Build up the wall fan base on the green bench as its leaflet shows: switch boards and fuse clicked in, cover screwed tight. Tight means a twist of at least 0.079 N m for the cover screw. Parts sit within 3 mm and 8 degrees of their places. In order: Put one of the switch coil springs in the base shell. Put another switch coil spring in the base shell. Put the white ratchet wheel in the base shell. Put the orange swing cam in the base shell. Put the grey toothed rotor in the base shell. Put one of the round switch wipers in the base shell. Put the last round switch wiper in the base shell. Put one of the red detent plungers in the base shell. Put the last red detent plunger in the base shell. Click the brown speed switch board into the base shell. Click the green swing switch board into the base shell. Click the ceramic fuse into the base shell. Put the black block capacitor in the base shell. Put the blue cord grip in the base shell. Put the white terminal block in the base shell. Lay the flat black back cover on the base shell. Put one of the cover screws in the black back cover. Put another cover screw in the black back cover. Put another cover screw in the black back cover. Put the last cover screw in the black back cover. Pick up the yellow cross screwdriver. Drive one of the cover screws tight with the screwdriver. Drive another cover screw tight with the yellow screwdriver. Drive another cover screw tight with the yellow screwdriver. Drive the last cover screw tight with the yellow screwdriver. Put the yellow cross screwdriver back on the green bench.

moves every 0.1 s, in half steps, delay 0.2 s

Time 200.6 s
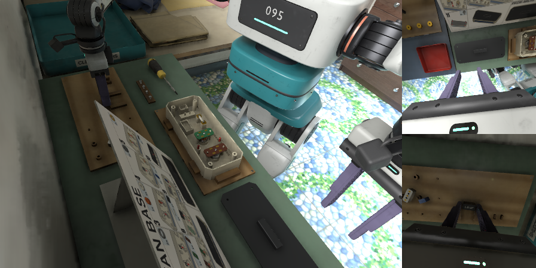C548 R439642407500600500459500591047e447576482 L570602298499600500451500587050e639554318

R500500500500500500460
R500500500500500500460
hold
hold
R500500500500500500490
R500500500500500500490
R500500500500500500490
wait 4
R500492500
R499484498
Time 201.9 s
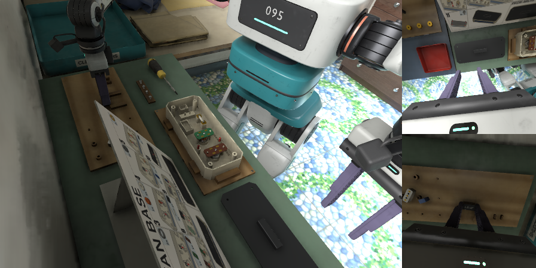C548 R439642407500600500459500591037e447576482 L570602298499600500451500587050e639554318

R499470498
R500456500
R504444499
R512442496
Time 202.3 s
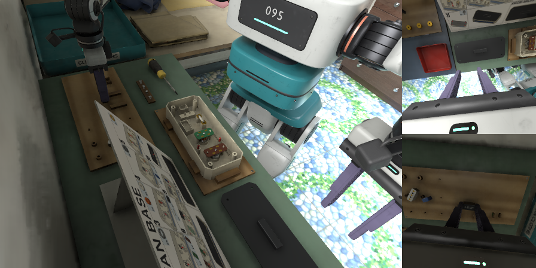C548 R439637407500600500459500591037e447575482 L570602298500600500451500587050e639554318

R537458486500498500500
R563476478500496500500
R581490470
R590498464502496499500
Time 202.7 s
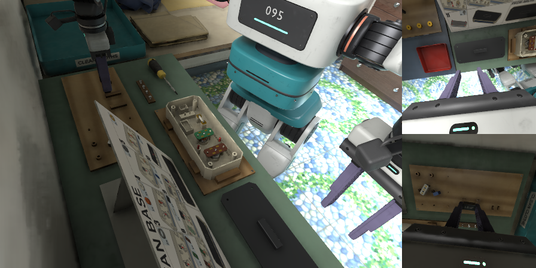C548 R445627405500600500458500591037e446572481 L570602298500600500451500587050e639554318

R592502464e496494449
R594500463499496498500
R592498464499496498500
R591498466499496498500
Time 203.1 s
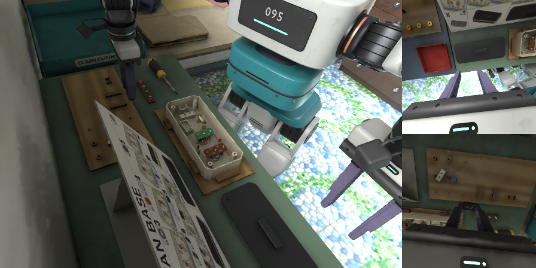C548 R467626397500600500455500589037e446571468 L570602298500600500451500587050e639555318

R591500466
R590500468499496498500
R586500469
R581502470
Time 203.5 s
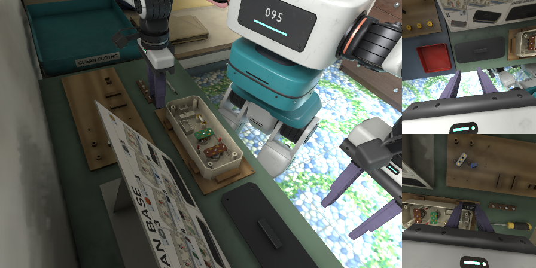C548 R485626390500600500454500589037e447571457 L570602298500600500451500587050e639555318

R571512472
R557522477500498500500
R532534487
R511540495
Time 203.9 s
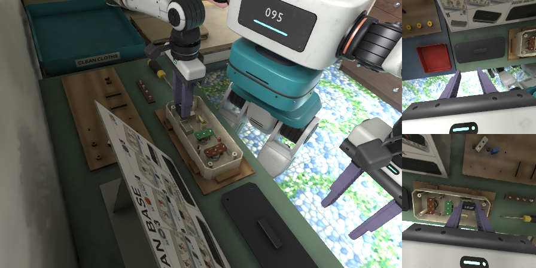C548 R501628384500600500452500588037e451571442 L570602298500600500451500587050e639555318

R502534499
R498520501
R498510501
R500502500
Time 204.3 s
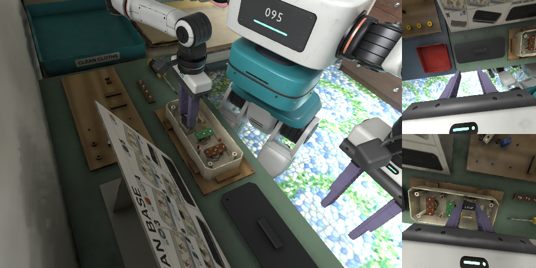C548 R504635383500600500452500588037e453575438 L570602298500600500451500587050e639555318

hold
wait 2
R500502500500502500500
R501502502
R501502502
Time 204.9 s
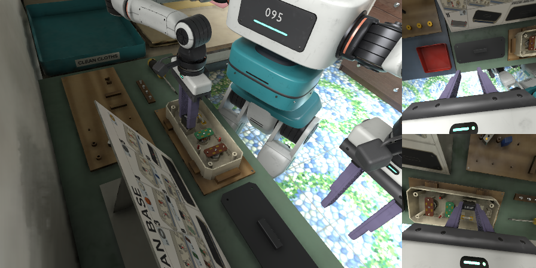C548 R504636383500600500452500588037e453576438 L570602298499600500451500587050e639555318

R501502502
R500504500
R500504500
R500504500
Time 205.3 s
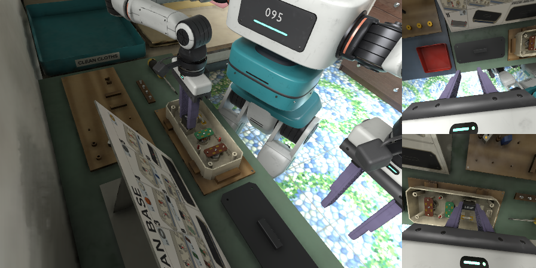C548 R504636383500600500453500588037e453576439 L570602298499600500451500587050e639555318

hold
R498504501
R500504500
R500504500
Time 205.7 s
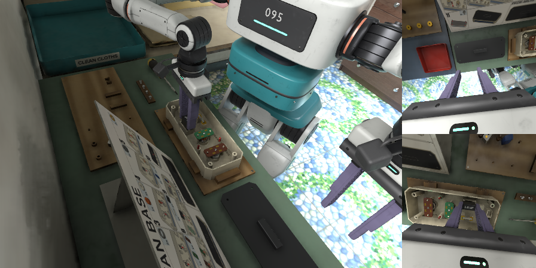C548 R504637383500600500453500588037e453577439 L570602298499600500451500587050e639555318

R500504500
R500504500
R500504500
R500504500
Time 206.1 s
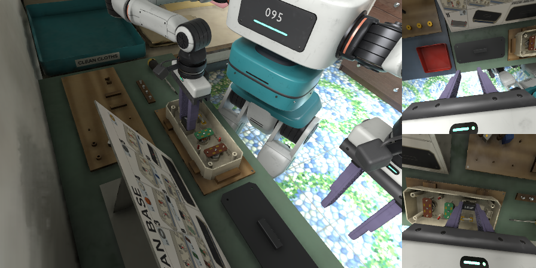C548 R504638383500600500453500588037e453577439 L570602298499600500451500587050e639555318

R500504500
hold
R500502500
R500502500
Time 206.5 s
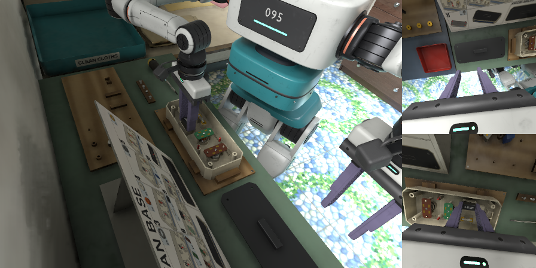C548 R504639383500600500453500588037e453578439 L570602298499600500451500587050e639555318

R500502500
R499504498
hold
R500500500
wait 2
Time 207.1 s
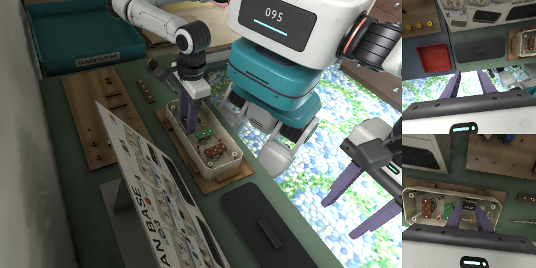C548 R504639383500600500453500588037e453578439 L570602298499600500451500587050e639555318

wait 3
R500500500500500500514
R500500500500500500504
R500500500500500500508
hold
hold
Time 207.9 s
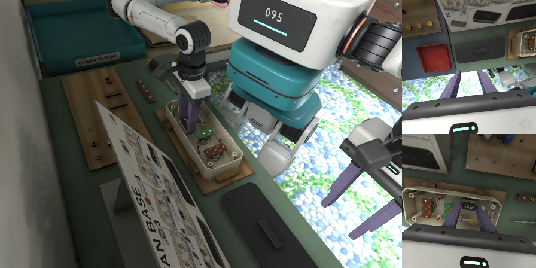C548 R504639383500600500453500588051e453578439 L570602298499600500451500587050e639555318

hold
hold
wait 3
R500490500
R498480501
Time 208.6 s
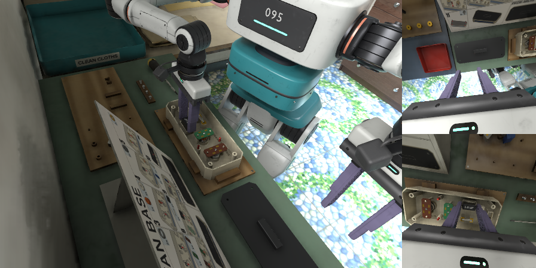C548 R504639383500600500453500588045e453578439 L570602298499600500451500587050e639555318

R496464501
R489456498500496500503
R465464495500492500500
R438478492502486499496
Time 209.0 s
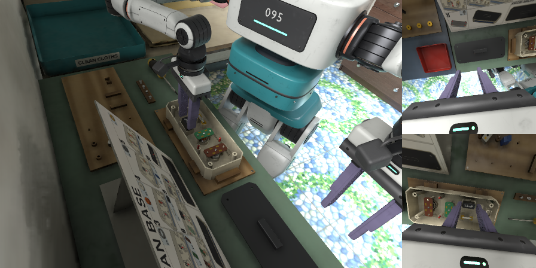C548 R504635383500600500452500588045e452576439 L570602298499600500451500587050e639555318

R420492490502482499500
R412498489500480500489
R406500488498478501500
R403500487500476503497
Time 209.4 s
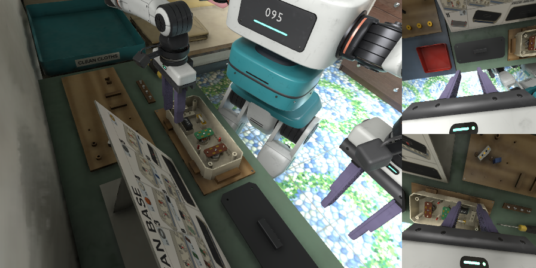C548 R492629382501600500444500583047e450573444 L570602298499600500451500587050e639555318

R404500485501476502500
R405498486501480502497
R412502489500484503500
R424510492498488501500
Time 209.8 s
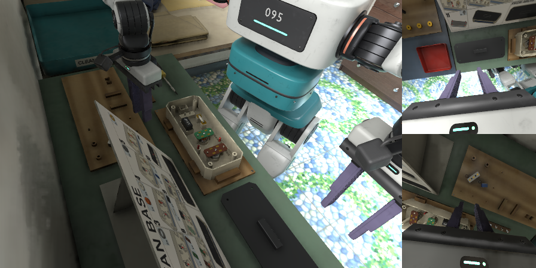C548 R471629379501600500430500572034e448573450 L570602298499600500451500587050e639555318

R449528494
R476542497
R493538497500500503500
R500526500500500503503
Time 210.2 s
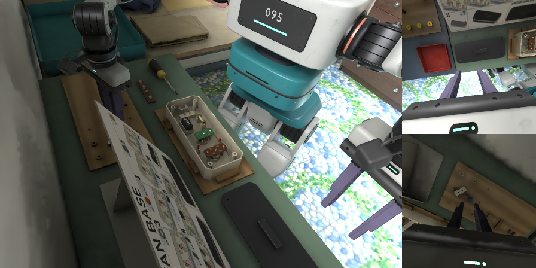C548 R455632377501600500424501565031e448574451 L570602298499600500451500587050e639555318

hold
R500504500
hold
R500500500500500500503
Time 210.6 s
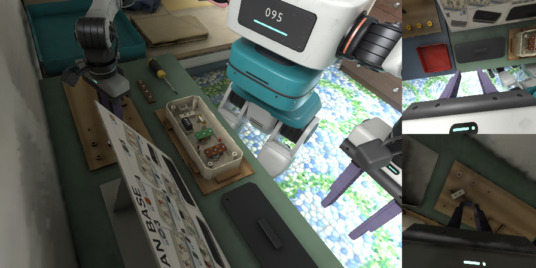C548 R454638377500600500424500565031e448576452 L570602298499600500451500587050e639555318

R500500500500500500496
hold
hold
hold
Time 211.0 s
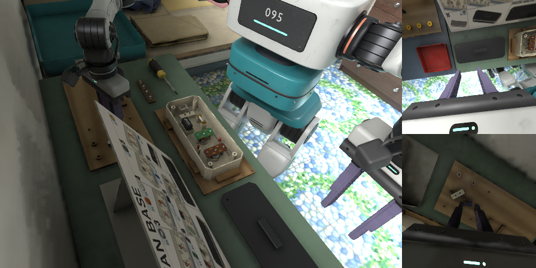C548 R454638377500600500424500565030e448576451 L570602298499600500451500587050e639555318

hold
R500502500
R500506500
R503510500
R503512500
R500510500
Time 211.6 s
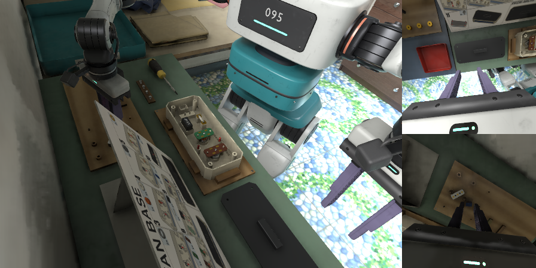C548 R454639377500600500424500565030e448577452 L570602298499600500451500587050e639555318

R500510500
R500508500
R500506500
R500506500
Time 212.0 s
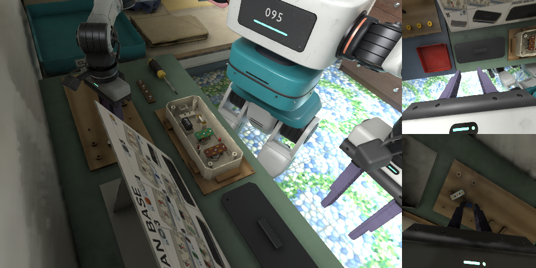C548 R454641377500600500424500565030e448578452 L570602298499600500451500587050e639555318

hold
R500502500
hold
hold
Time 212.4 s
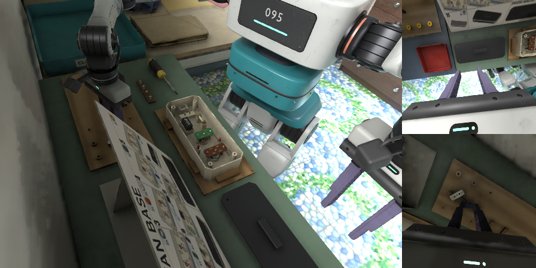C548 R454642377500600500424500565030e448578452 L570602298499600500451500587050e639555318

R502500499500500500470
hold
R500500500
hold
hold
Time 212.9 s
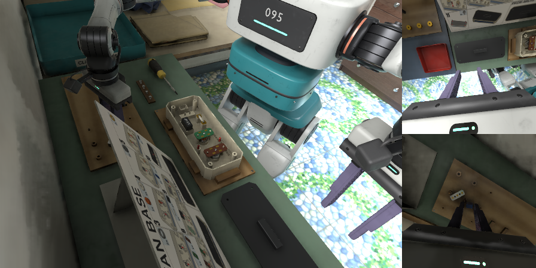C548 R454642377500600500424500565019e448578452 L570602298499600500451500587050e639555318

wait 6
R500498500
R500494500
R500492500
R500490500500502500500
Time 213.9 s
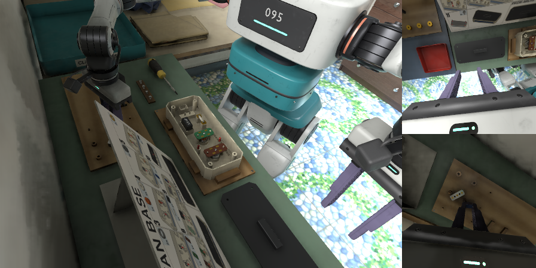C548 R454642377500600500424500565019e448578452 L570602298499600500451500587050e639555318

R500486500500504500500
R500482500500506500500
R500480500500510500500
R500480500500514500500
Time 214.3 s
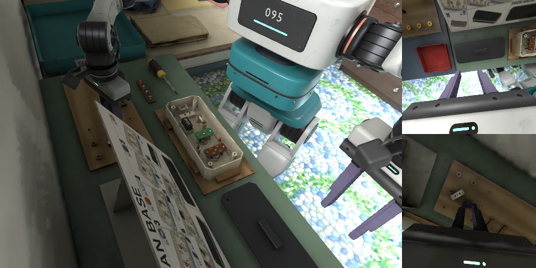C548 R454640377500600500426500567019e448577452 L570602298499600500451500587050e639555318

R500478500500516500500
R500476500500520500500
R501474502500522500500
R505474504502524499500
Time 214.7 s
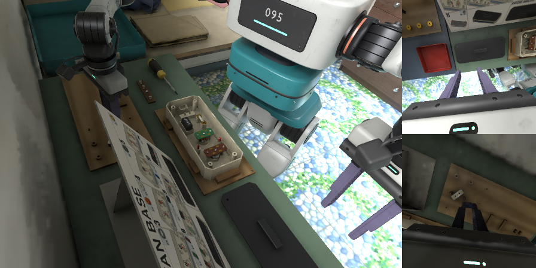C548 R454635377500600500434500575019e448575451 L570602298499600500451500587050e639555318

R509474506502528499500
R517480507500530500500
R524486513500530500500
R528492515500532500500
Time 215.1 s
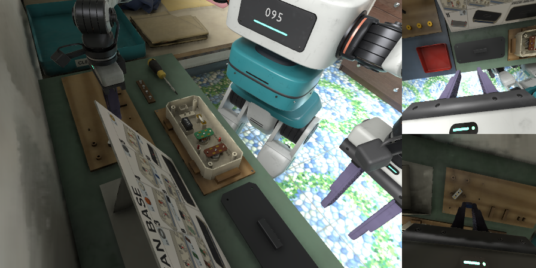C548 R456629377500600500450500587019e448573451 L570602298499600500451500587050e639555318

R529498514500534500500
R530500515500536500500
R531500517500538497500
R534500517500538497500e496496512
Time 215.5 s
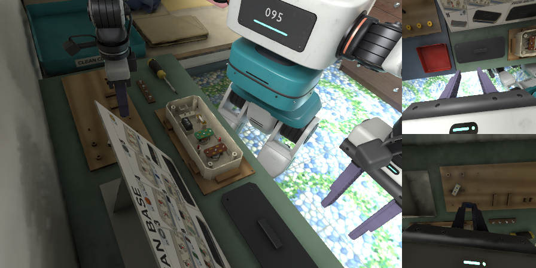C548 R462628380499600500474500596019e447573453 L570602298499600500451500587050e639555318

R534502517500538500500
R534500517500538500500
R534500517502538499500
R534500517502538499500
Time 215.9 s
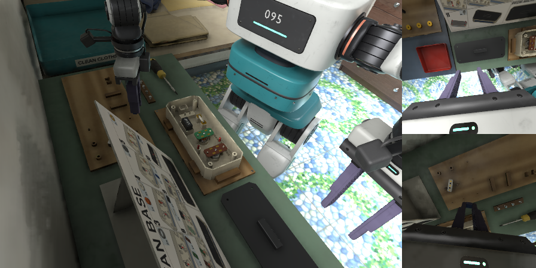C548 R470628384500600500506500600019e447572456 L570602298499600500451500587050e639556318

R534498517500538500500
R534498517500538500500
R534500517499538498500
R534500517499538498500
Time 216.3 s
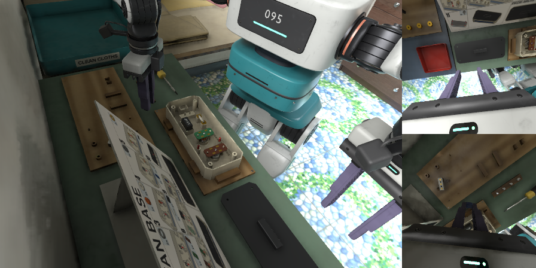C548 R477628388500600500535500594019e447572457 L570602298499600500451500587050e639556318

R533500519502536499500
R533500519502534499500
R534500517500532500500
R533500516500530500500
